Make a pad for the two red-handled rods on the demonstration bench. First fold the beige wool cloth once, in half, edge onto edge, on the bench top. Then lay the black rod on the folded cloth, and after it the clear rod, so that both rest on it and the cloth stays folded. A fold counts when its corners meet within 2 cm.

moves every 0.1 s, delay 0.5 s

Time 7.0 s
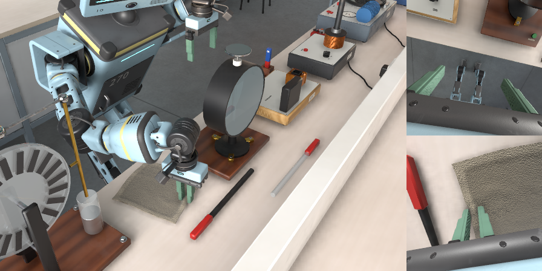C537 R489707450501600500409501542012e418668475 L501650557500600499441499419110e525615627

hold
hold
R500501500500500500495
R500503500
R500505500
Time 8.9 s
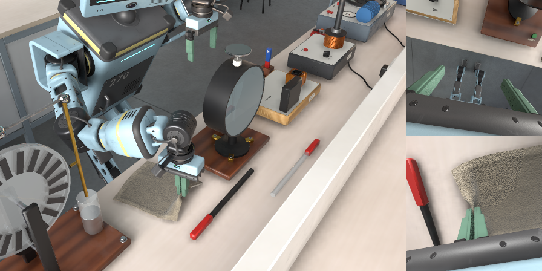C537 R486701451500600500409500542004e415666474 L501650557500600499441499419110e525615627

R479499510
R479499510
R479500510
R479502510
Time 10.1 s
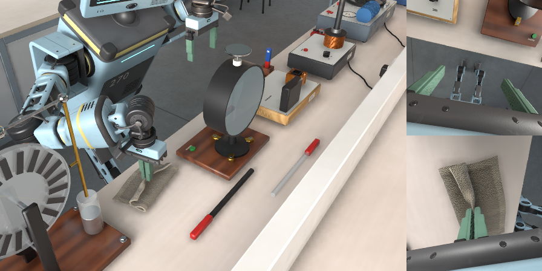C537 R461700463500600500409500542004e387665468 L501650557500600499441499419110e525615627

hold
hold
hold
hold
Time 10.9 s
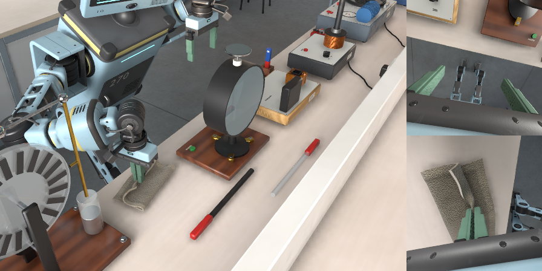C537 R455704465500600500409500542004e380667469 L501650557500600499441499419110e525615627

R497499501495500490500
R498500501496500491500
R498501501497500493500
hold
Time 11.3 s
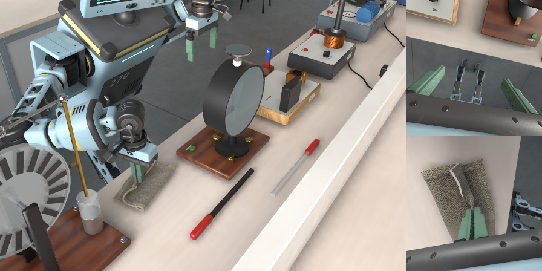C537 R455704465501600500409501542004e379666469 L501650557500600499441499419110e525615627

R500500500500500498512
hold
R500500500500500500500
hold
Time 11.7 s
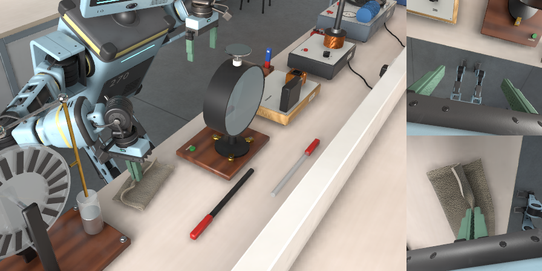C537 R454703466515599493411516542004e371666470 L501650557500600499441499419110e525615627

R499499500500500500510
R496495502499500499500
R493489504499500499505
R493484504499500499500
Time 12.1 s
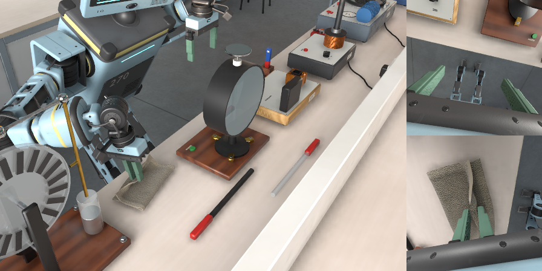C537 R454703466519598492411520542016e368666470 L501650557500600499441499419110e525615627

R496480501500500499504e495491501
R502477498500500499500
R507477494499501499500
R517486487498502499500
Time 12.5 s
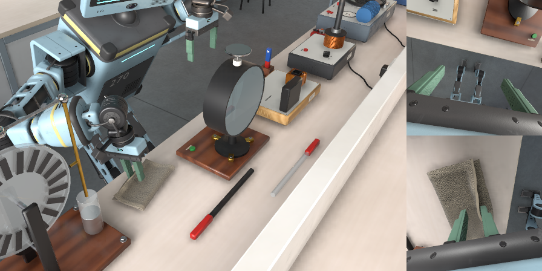C537 R453702466519598491411521542026e367666471 L501650557500600499441499419110e525615627

R526493480498503499503
R533498475498504500500
R536498472498504500500
R539498470497504500500e541497498
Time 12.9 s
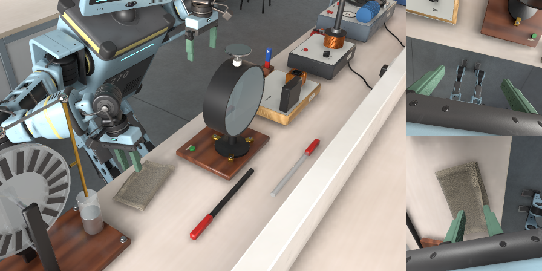C537 R452694467521597490412523541035e366663471 L500650557500600499441499419110e525614627

R540498468497505500500e541495501
R541497468497505499500e545493503
R542497468497504499503e544492507
R542499467496504499500
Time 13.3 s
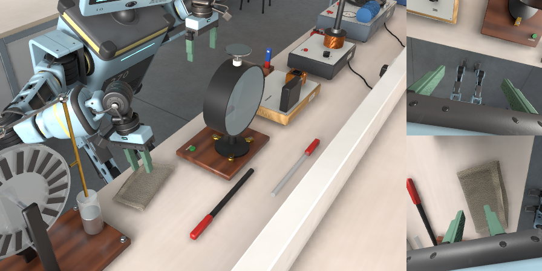C537 R462690459521597487414525545038e378663469 L501650557500600499441499419110e525615627

R541498467496505499504
R537508471497505499500
R532515475497503499500
R521521482498502499500
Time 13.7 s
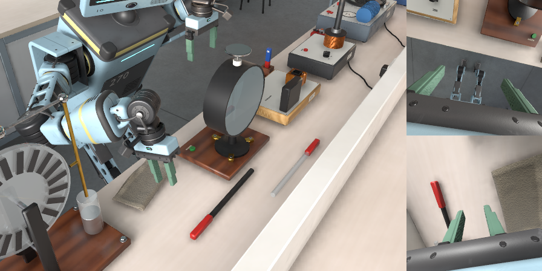C537 R479688446520596483417526550038e396661469 L501650557500600499441499419110e525615627

R510521490
R503515496
hold
hold
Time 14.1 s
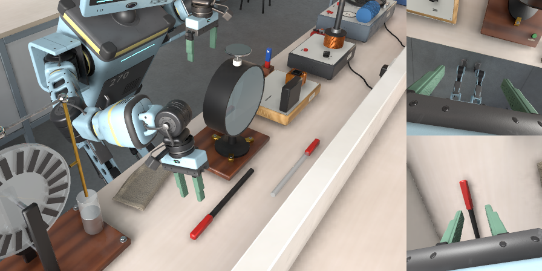C537 R496689432519596478421529554042e418658475 L501650557500600499441499419110e525615627

hold
R500508497499500500500
R500516495
R500519496499500500500
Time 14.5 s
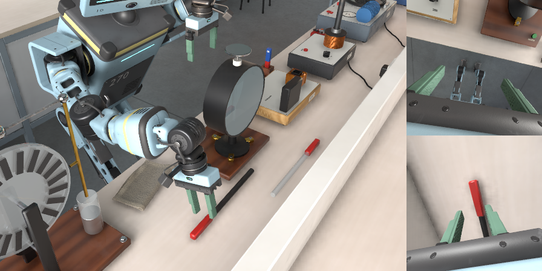C537 R502697427520595476422530555042e426660479 L501650557500600499441499419110e525615627

R501516499499500499494
R500509500
R499504500500500500492
R499502501
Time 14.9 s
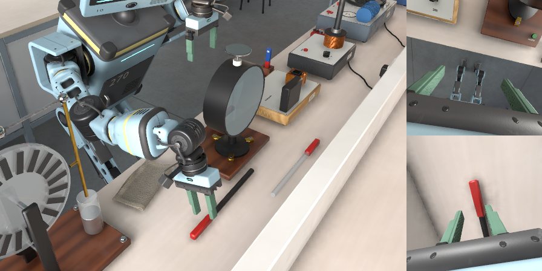C537 R502698427520595475422531555042e426660479 L501650557500600499441499419110e525615627

R499502501500500500493
R499501501
R499501501500500500497
hold
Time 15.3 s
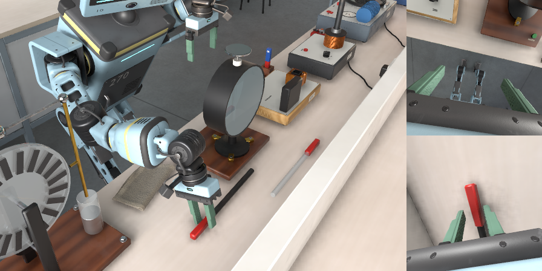C537 R502705426521594474422532554036e425664478 L501650557500600499441499419110e525615627

R500501500501500500490
R500501500501500500490
R500501500500500500490
R500500500
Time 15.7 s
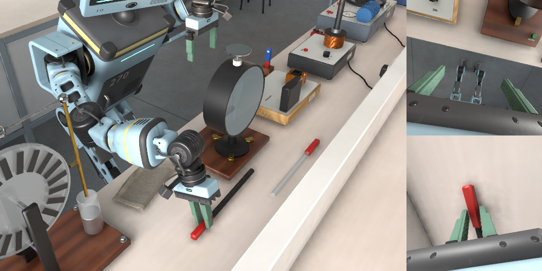C537 R502705426521594474422532554022e424665478 L501650557500600499441499419110e525615627

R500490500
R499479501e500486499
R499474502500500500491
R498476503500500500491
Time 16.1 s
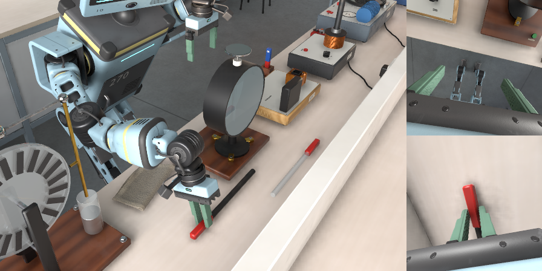C537 R502705427521595475422531554020e424665478 L501650557500600499441499419110e525615627

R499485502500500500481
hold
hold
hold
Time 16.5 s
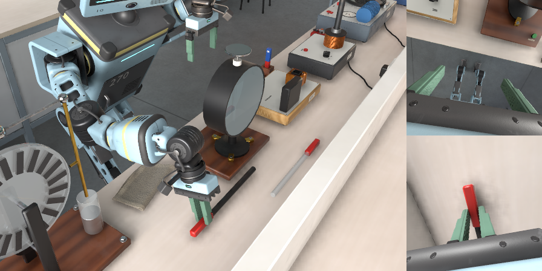C537 R502702427521595475422531554018e424662478 L501650557500600499441499419110e525615627

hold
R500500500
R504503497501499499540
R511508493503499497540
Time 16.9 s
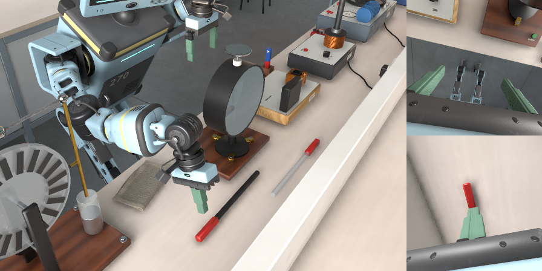C537 R501694427520595475422531554000e424659478 L501650557500600499441499419110e525615627

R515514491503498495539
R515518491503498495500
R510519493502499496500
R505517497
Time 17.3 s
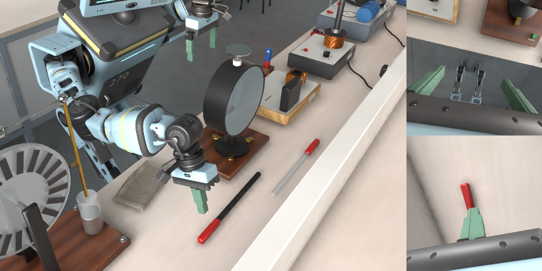C537 R501694427520595475422531554000e424659478 L501650557500600499441499419110e525615627

R500513499500500500494
R499507501
R499503501500500500493
R499503501
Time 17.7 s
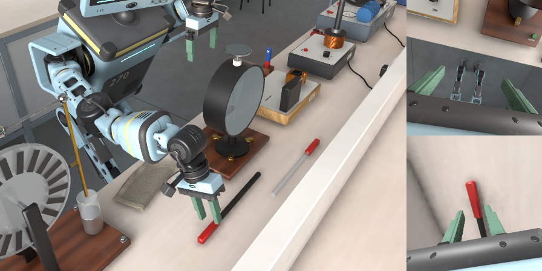C537 R506699424526594479423533554039e432659483 L501650557500600499441499419110e525615627

R499502501
hold
hold
hold
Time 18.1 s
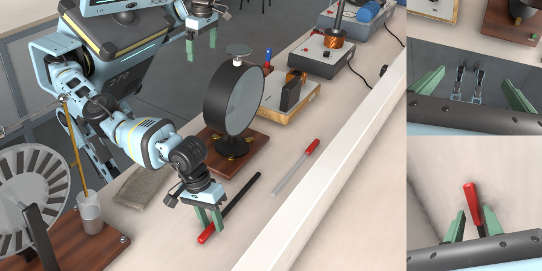C537 R507705423528594480423534554036e433661483 L500650557500600499441499419110e525615627

R499503500500500500493
hold
hold
R500502500
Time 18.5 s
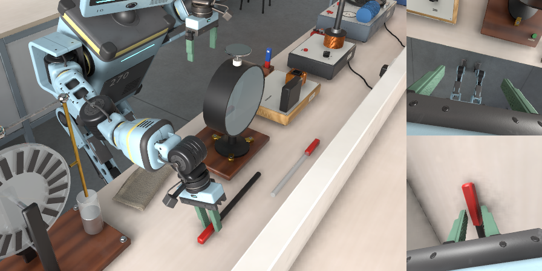C537 R507705424528594480423534554028e432662482 L501650557500600499441499419110e525615627

R500502500501500500490
R500502500501500500490
R500502500500500500490
hold
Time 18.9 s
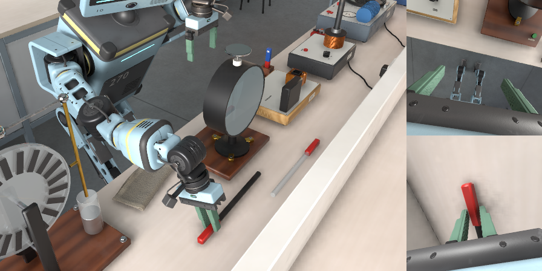C537 R507706424528594480423535553022e431662482 L500650557500600499441499419110e525615627

R500499500
R499493501
R498486502
R496480502500500500491
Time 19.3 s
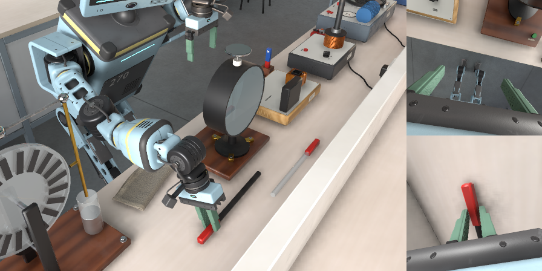C537 R507705424528594480423534554021e431662482 L500650557500600499441499419110e525615627

R496479502500500500491
R496482503500500500491
R498487502
hold
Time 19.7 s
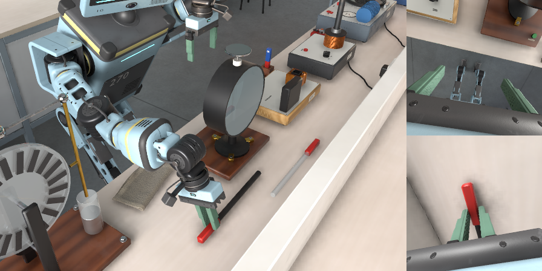C537 R507704424528594480423534554018e431662482 L501650557500600499441499419110e525615627

R500499500501500500500
hold
hold
hold
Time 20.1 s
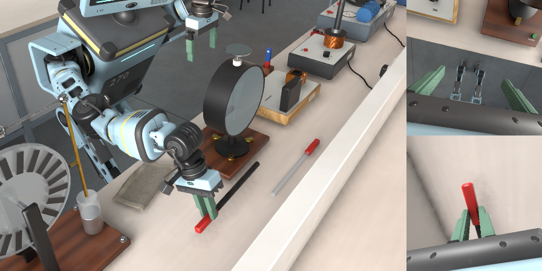C537 R505696425528594480423535553018e428659480 L501650557500600499441499419110e525615627

R490497503501500501500
R478494507502500503500
R466492510503499505500e465501483
R459491514504497506500e461500483
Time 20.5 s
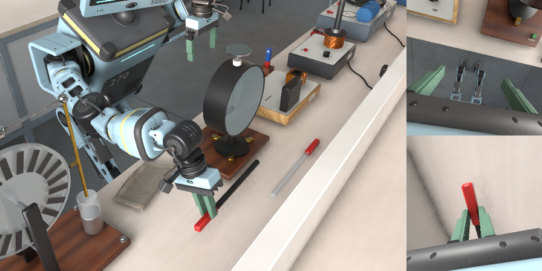C537 R505695425528594481423534554018e428658480 L501650557500600499441499419110e525615627

R454493516505496508500e460501486
R451497517505495509500e462502488
R450502517506493510500e463504491
R451506518506491510500e465505493
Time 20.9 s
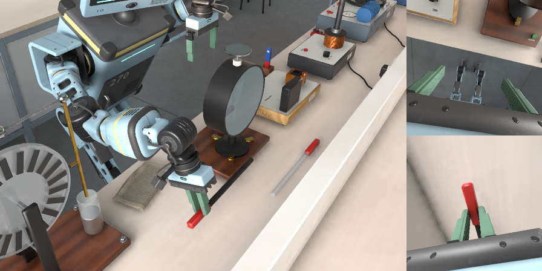C537 R499693427525595482422531554018e423659477 L501650557500600499441499419110e525615627

R451508519506490509500e465505494
R452507519506490508500e461504497
R454506518505493506500
R459507516503496504500
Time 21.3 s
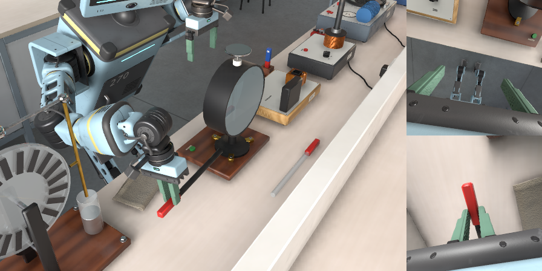C537 R479691434515598489415518550018e406660471 L501650557500600499441499419110e525615627

R471514512
R484519507
R493518503501500501500
R498513501
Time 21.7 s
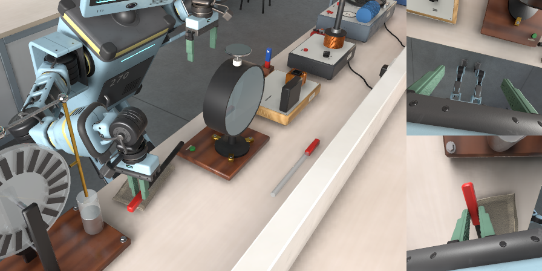C537 R458694442503600498408504538018e389662469 L501650557500600499441499419110e525615627

R500507500
hold
hold
R500501500
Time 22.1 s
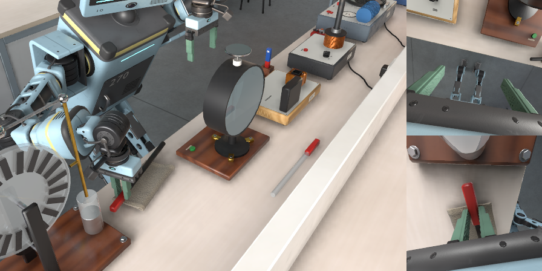C537 R447700446501600499407501537018e376665469 L500650557500600499441499419110e525615627

hold
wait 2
R500501500500500500511
hold
hold
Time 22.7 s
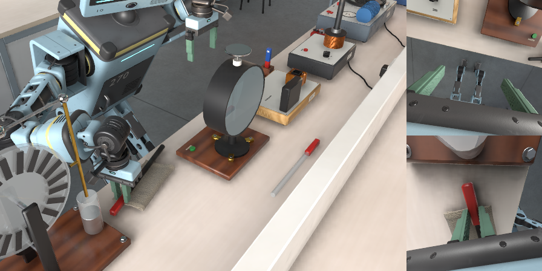C537 R447703446500600500407500536018e375666469 L501650557500600499441499419110e525615627

hold
R500499500
R500498500
R500492500
R500481500
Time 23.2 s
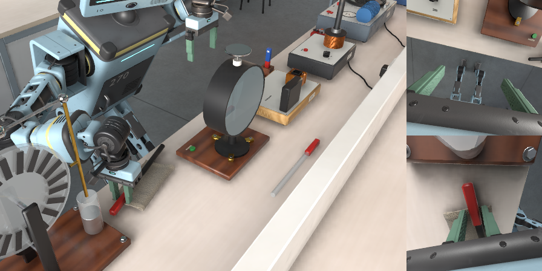C537 R447703446500600500407500536029e375666469 L501650557500600499441499419110e525615627

R506474501500501498511
R517473503502503496500
R529481506503506493526
R539493507504508491500e521498499
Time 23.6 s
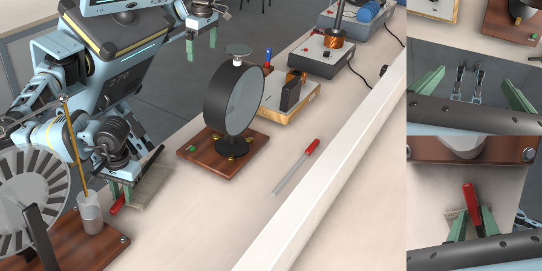C537 R447703446500600500407500536029e375666469 L501650557500600499441499419110e525615627

R545501508506510490527e522501500
R548503509507511489500
R550504509507511488520
R551504508507512488500
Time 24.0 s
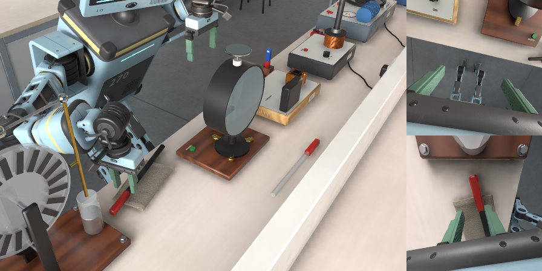C537 R451692447504600502408503540046e379663469 L500650557500600499441499419110e525615627

R550503506508513488506
R548503505509513489500
R546502504510513489500
R545503504511513490500
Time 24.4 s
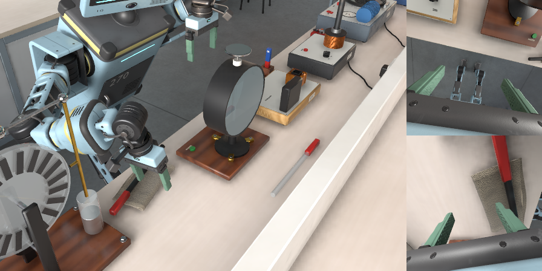C537 R471692451520598509417513554087e389664469 L501650557500600499441499419110e525615627

R544503504511513490500
R545502504511512490500
R547501505512512490500e528503510
R548502507513511491500
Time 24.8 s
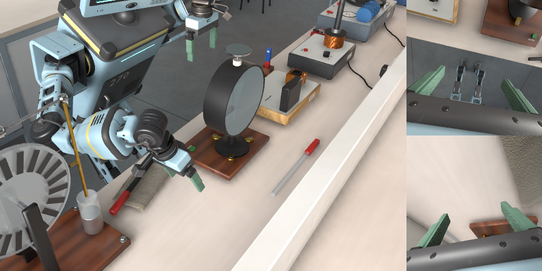C537 R493694454538591515431517570099e401667470 L501650557500600499441499419110e525615627

R549502509513511491500
R551502510513510490500
R550502511513509490500
R548501512512509491500
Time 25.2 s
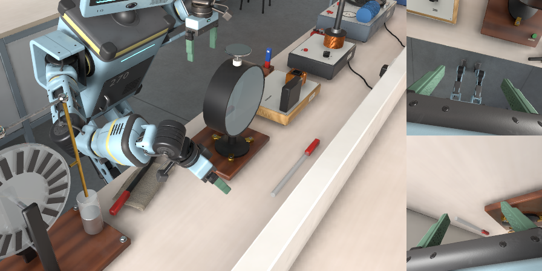C537 R512695455555581522448513584099e413671474 L501650557500600499441499419110e525615627

R544502512511509492500
R539503514509509493500
R533504515506509494500
R524504513504508496500
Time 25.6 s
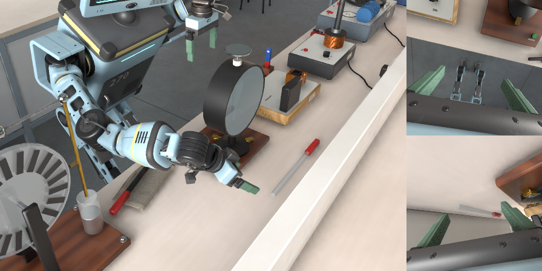C537 R531695459567569527461502592099e428672481 L501650557500600499441499419110e525615627

R515503509503505497500
R507501505501502498500
hold
hold
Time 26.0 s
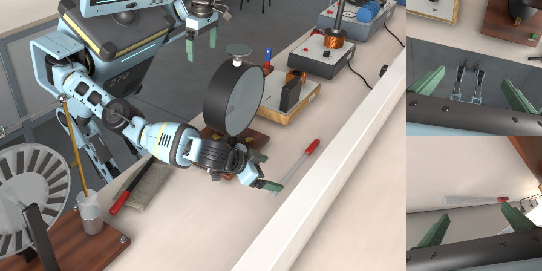C537 R552697466579555528474489596099e444670493 L501650557500600499441499419110e525615627

hold
R500508499
R499514499
R497514500499500501500
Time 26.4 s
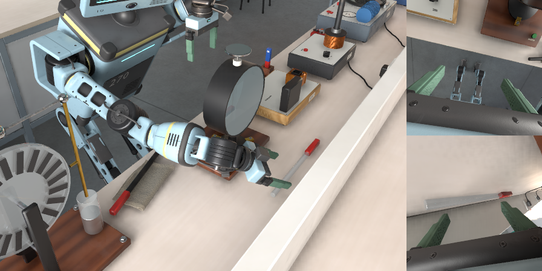C537 R558698469583551524480486597099e446672496 L501650557500600499441499419110e525615627

R495509500498498502496
R492505501498496503500
R490504502497495503491
R489504502496493503500
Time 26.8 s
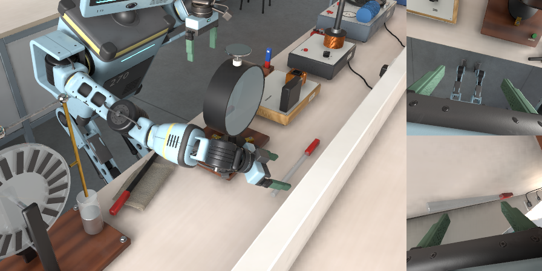C537 R558700469583551524480486597099e446673496 L501650557500600499441499419110e525615627

R489503502495492504489
R489503501494492505500
R489502501494491504488
R489501502494491504500
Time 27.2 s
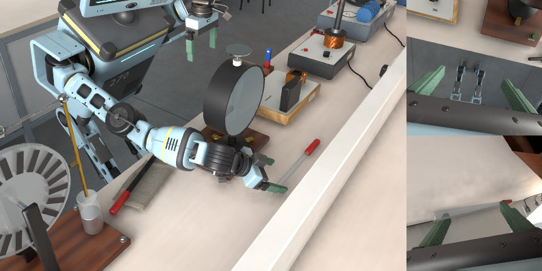C537 R555703469580554526477489597089e445675495 L501650557500600499441499419110e525615627

R490501503493491504486
R491502502492491504500
R492502502493491504486
R493501503493491504500
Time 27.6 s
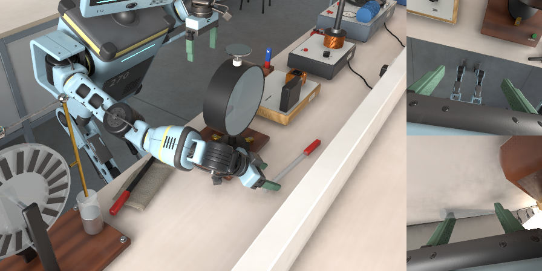C537 R550705470573561530466495594070e444674494 L501650557500600499441499419110e525615627

R494500503493492503500
R496500502
hold
hold
